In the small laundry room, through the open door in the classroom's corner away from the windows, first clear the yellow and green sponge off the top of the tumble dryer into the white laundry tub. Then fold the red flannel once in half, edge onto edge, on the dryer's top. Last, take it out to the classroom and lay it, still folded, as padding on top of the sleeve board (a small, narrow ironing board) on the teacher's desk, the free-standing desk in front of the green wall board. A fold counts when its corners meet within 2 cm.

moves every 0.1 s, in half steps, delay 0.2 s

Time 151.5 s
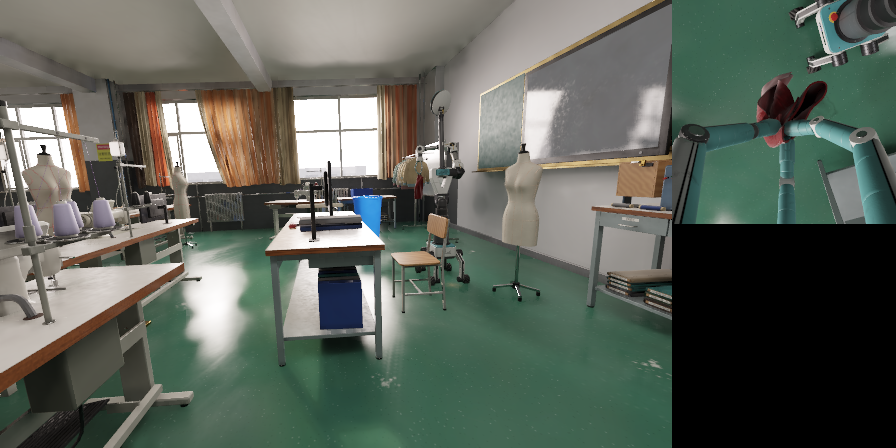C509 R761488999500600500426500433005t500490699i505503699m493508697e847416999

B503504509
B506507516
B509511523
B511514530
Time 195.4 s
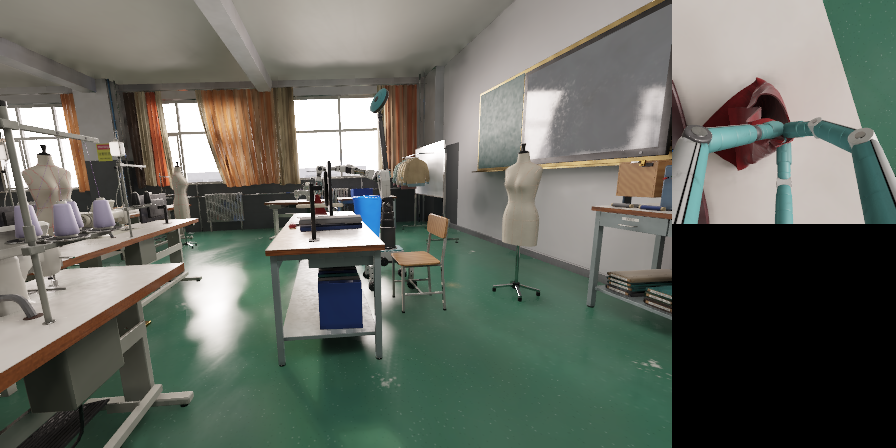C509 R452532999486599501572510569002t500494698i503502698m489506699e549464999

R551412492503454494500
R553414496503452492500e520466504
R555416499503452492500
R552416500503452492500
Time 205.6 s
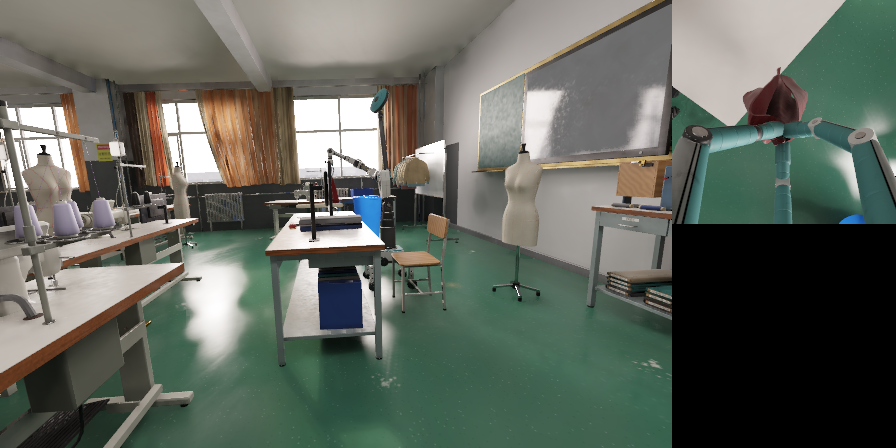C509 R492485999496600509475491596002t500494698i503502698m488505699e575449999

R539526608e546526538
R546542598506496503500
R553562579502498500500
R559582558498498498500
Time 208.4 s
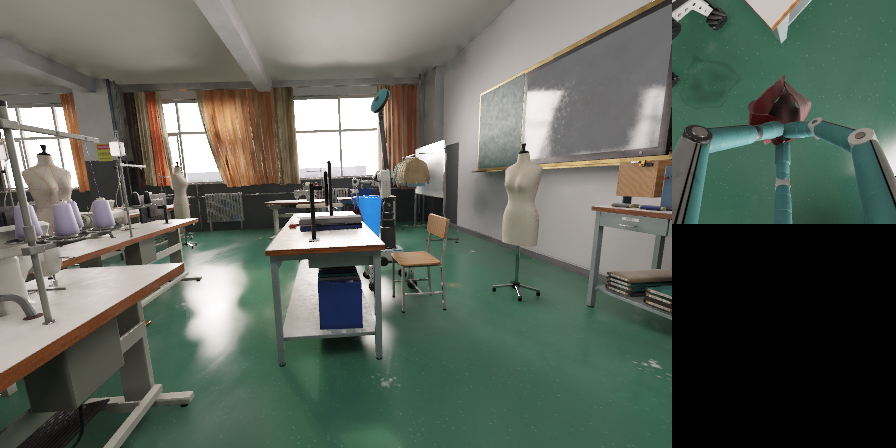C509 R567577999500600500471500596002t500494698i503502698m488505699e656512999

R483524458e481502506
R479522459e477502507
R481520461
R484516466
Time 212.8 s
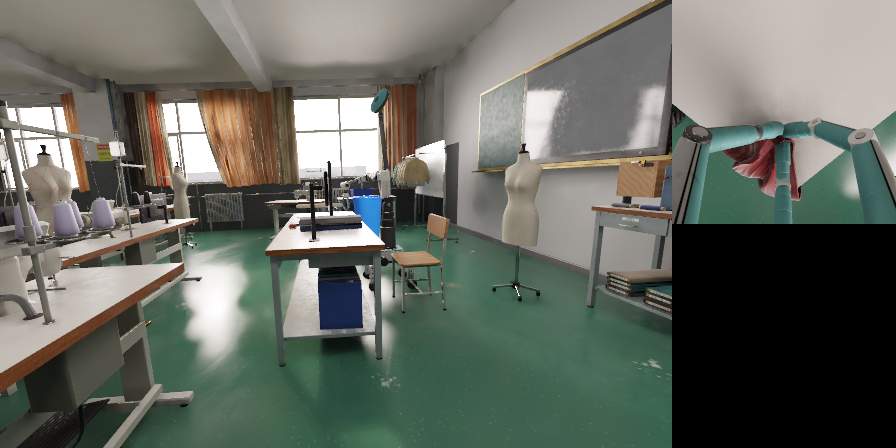C509 R534585999501600500471500596002t500494698i503502698m488505699e610491999

hold
hold
hold
hold
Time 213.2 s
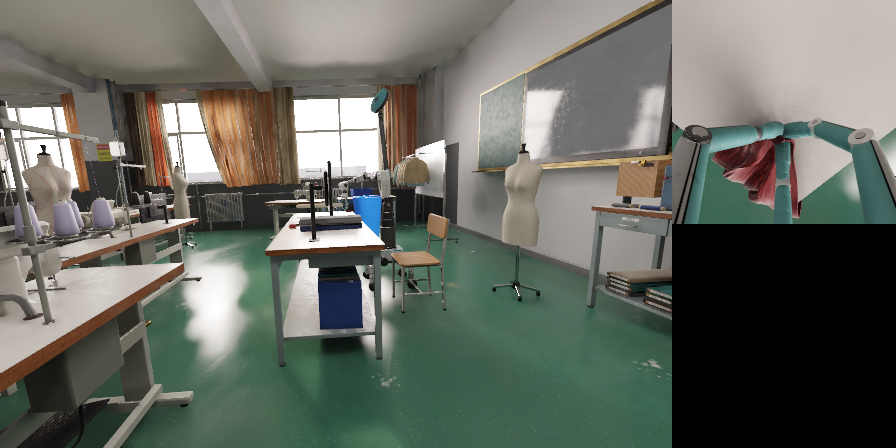C509 R531585999500600500471500596002t500494698i503503698m488505699e603489999

R491498509
R478498517
R466500528
R460502531
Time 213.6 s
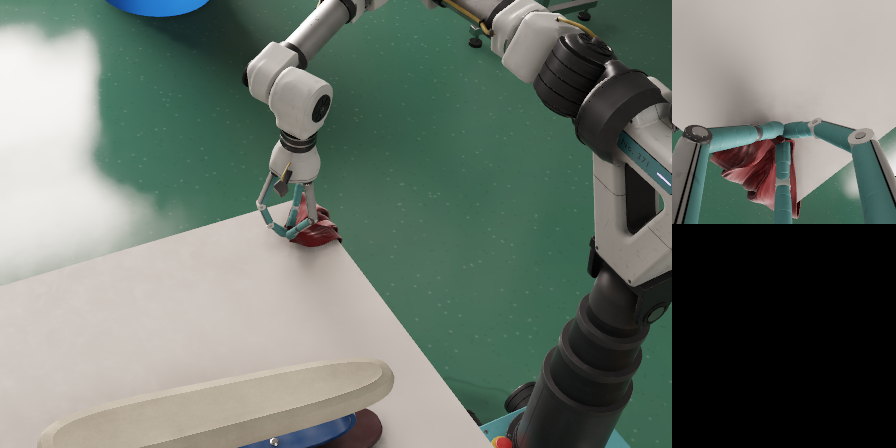C544 R518828585500600500430500571002t500494698i503503698m488505699e561732660

R448502508
R448500505
R448500498
R449498493
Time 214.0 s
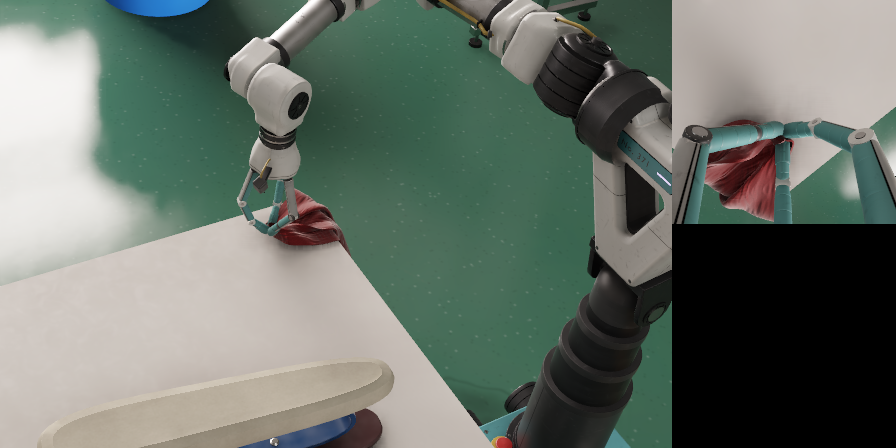C544 R510829587501600500430501571002t500494698i503502698m488505699e559731658

R450498485
R451498483
R455498481
R459496481500500503500
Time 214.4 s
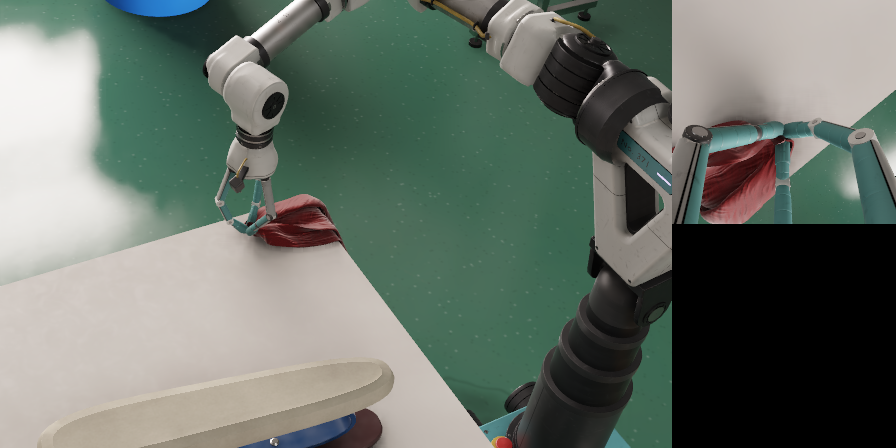C544 R501829586501600500430501571002t500494698i503502698m488505699e554730653

R475496487
hold
hold
hold
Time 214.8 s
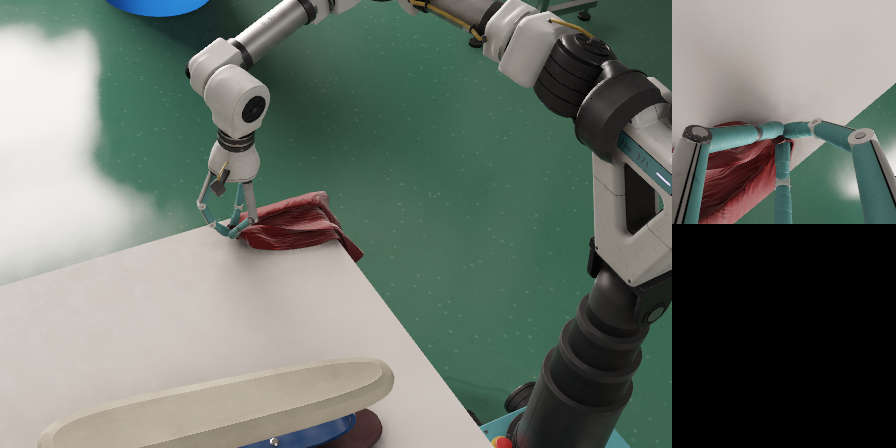C544 R494829583500600500430500571002t500494698i503503698m488505699e550729648

hold
R501498484
R500498468
R501498452
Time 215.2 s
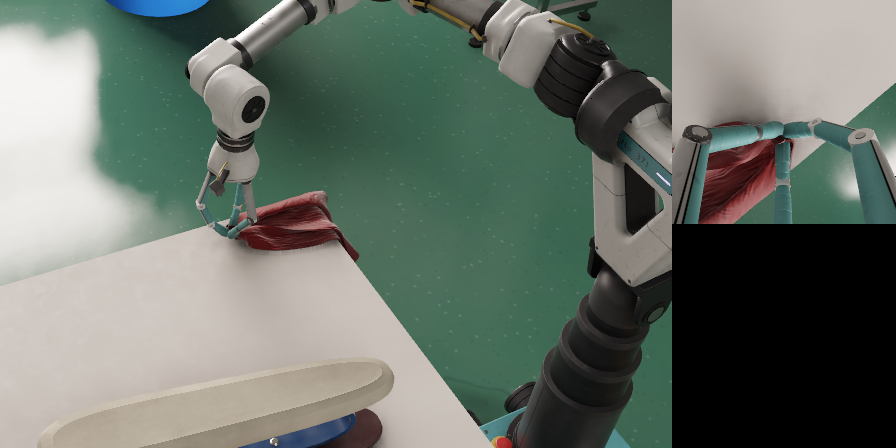C544 R494829583500600500430500571002t500494698i503503698m488505699e550729648

R500496447
R504496445
R509496445
R516496445
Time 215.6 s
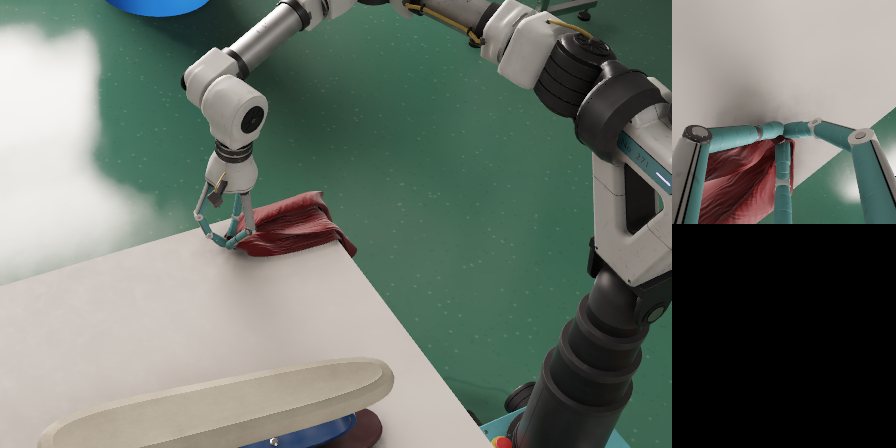C544 R494829576500600500430500571002t500494698i503503698m488505699e546729644

R520496446e480490466
R523494446e481490467
R525494447
R527494448498500499500
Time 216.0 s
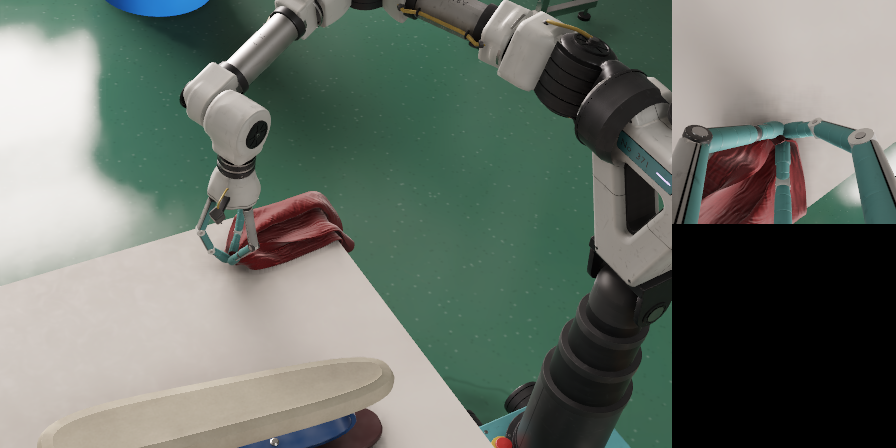C544 R496829567500600500430500571002t500494698i503503698m488505699e542728638

R527496448
R527494448
R527494448
R523494453
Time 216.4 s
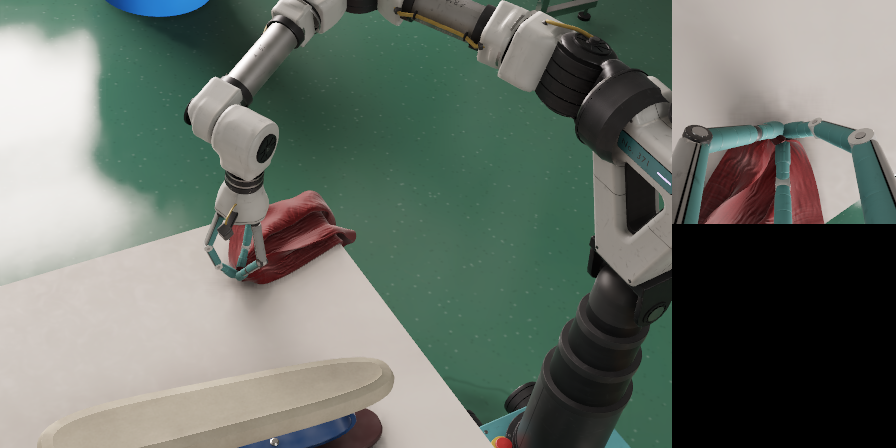C544 R499828558500600500430500571002t500494698i503503698m488505699e539726633

R521496459
R514496473
hold
hold
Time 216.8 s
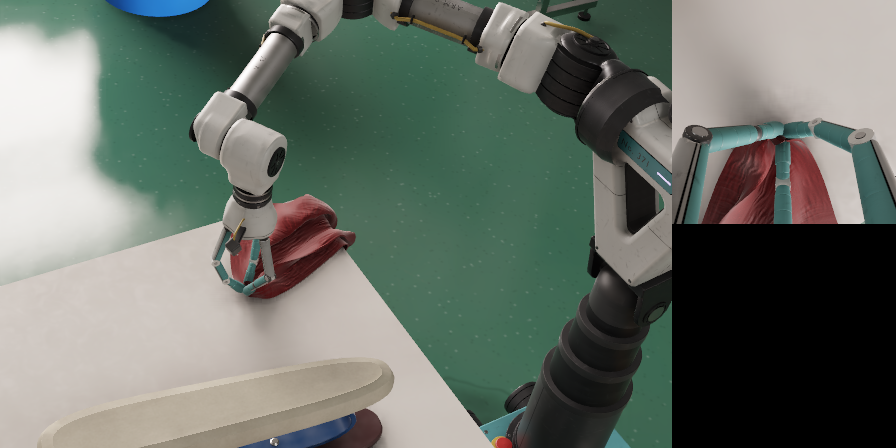C544 R503828550500600500430500571002t500494698i503503698m488505699e537726628

R503498500
hold
hold
hold
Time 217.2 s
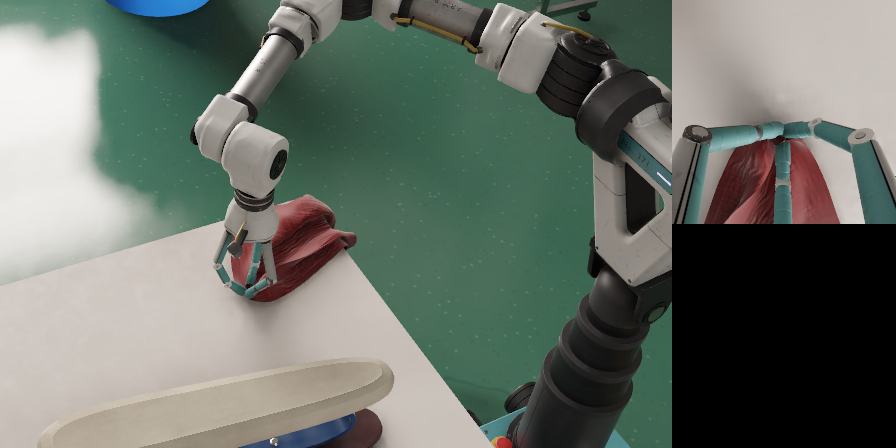C544 R503828549500600500430500571002t500494698i503503698m488505699e536726627

R501498484
R503498468
R503498451
R504498442e481496450
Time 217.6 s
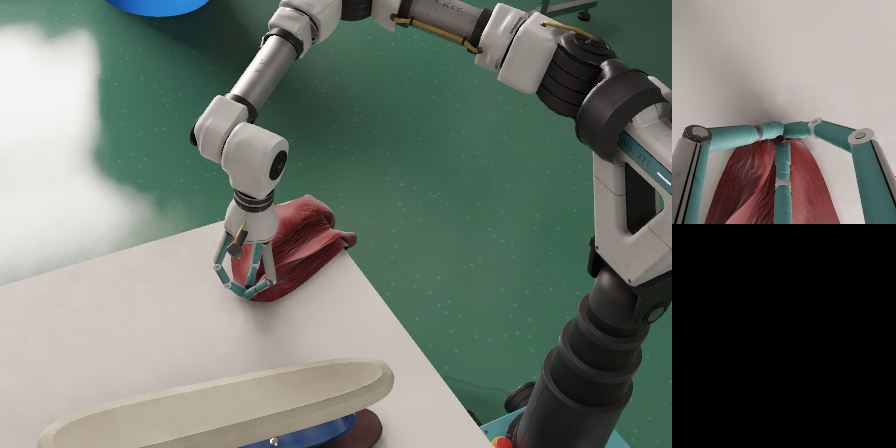C544 R503828548500600500430501571002t500494698i503503698m488505699e536726626

R504498442
R502498441
R501498442
R497500442
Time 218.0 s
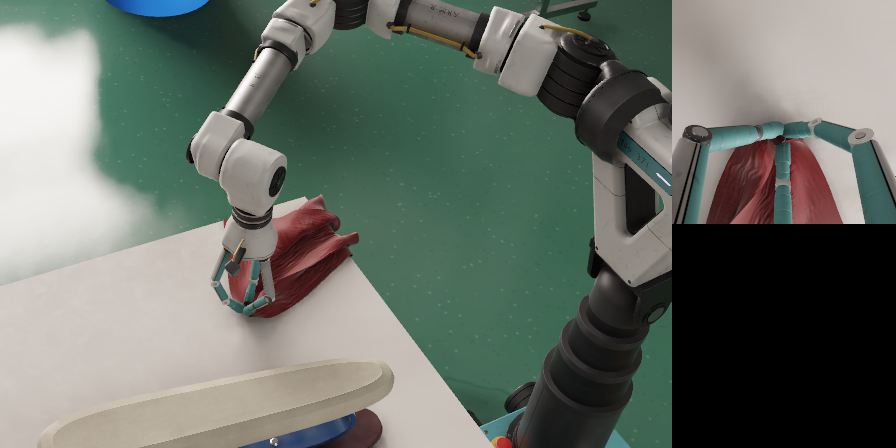C544 R503828539500600500430500571002t500494698i503503698m488505699e533725618

R489500446
R483500451
R478500458
R476500461
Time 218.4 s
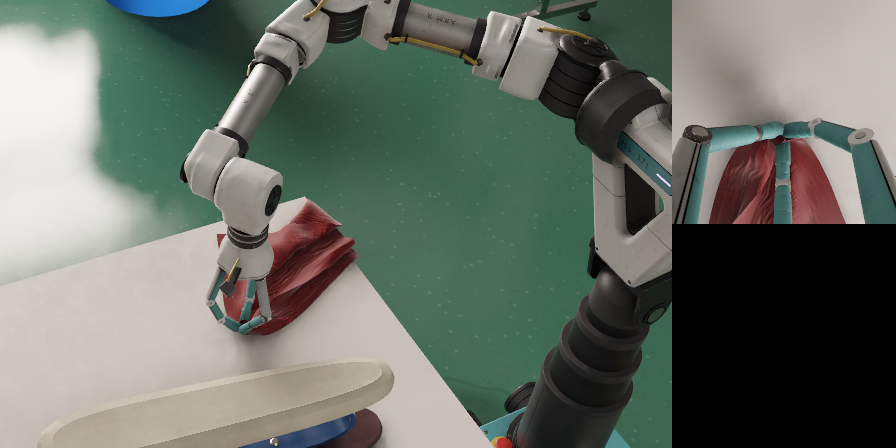C544 R502829529501600500430500571002t500494698i503503698m488505699e530726609

R472500463
R469500464
R468502466
R470502467
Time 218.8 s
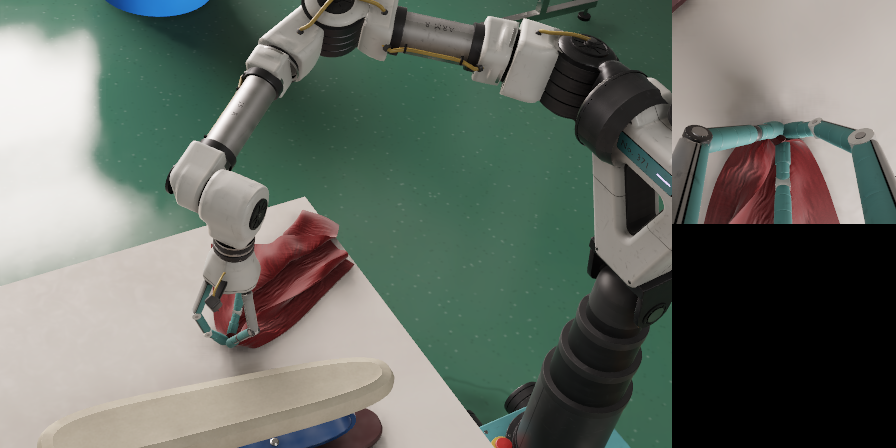C544 R497829522501600500430501571002t500494698i503503698m488505699e529727602

R471500468
R473500472
R484500481
hold
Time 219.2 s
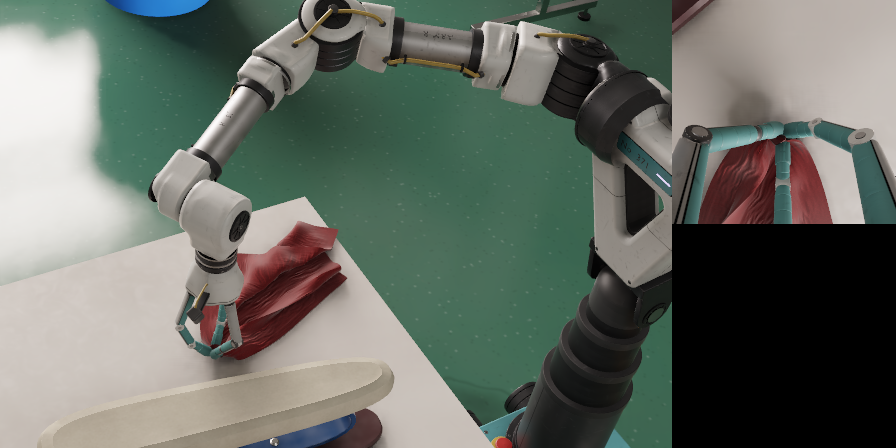C544 R491830517501600500430501571002t500494698i503503698m488505699e528729595

hold
hold
hold
Rt500497500i502500499m503500498
Rt500483501i516508501m491507500
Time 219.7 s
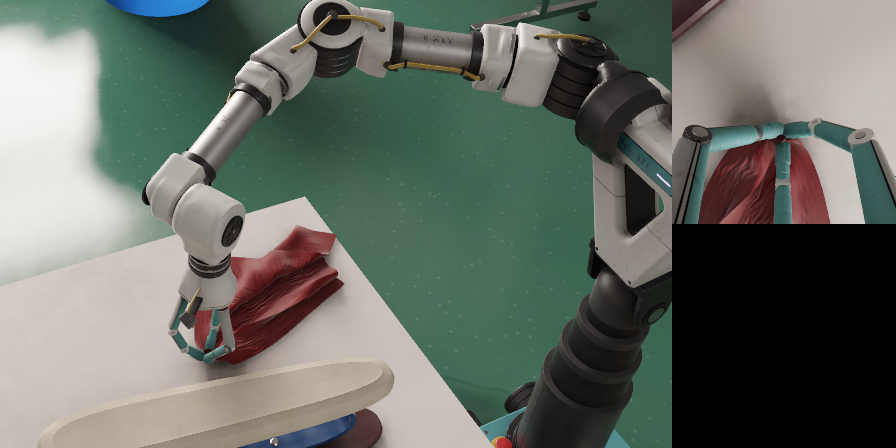C544 R490830515500600500430501571002t500494698i503503698m488505699e528730592

Rt500474502i525514502m483511501
Rt500478501i522513502m483510501
Rm491505501
hold
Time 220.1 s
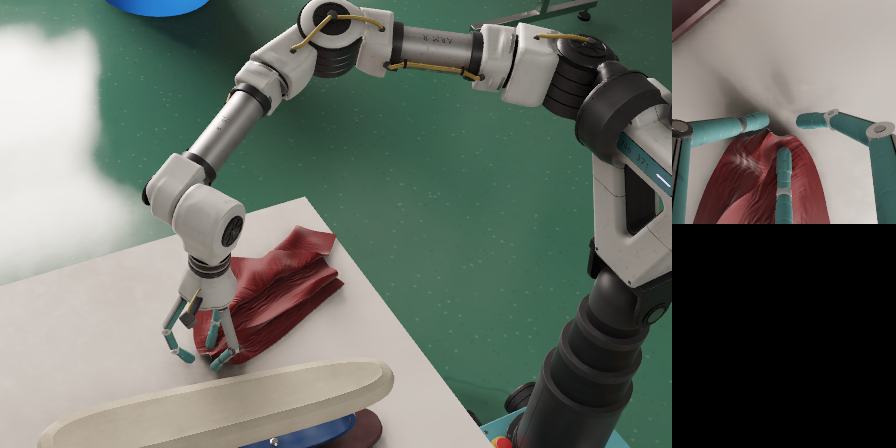C544 R490830515500600500430501571042t500472700i523513699m476514699e528730592

hold
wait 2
R501480498t500498500i502501500m498501500
R503460500e500480497
R503430502t500499500
